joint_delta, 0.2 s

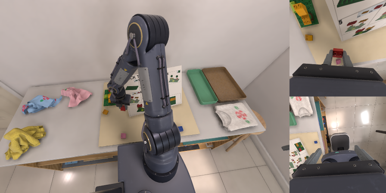R joints -32 28 22 76 -22 94 55, 376 32 485, 0 0 -100, 0 -100 0, 110. L joints 106 16 -19 122 35 30 -80, -100 474 159, 0 0 -100, 95 -30 0, 31. Torso joints 589. Base. Head 82 55. Camera -19 73 832, 8 57 -82, 99 -14 0

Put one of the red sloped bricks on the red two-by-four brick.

L550562485421532541502469
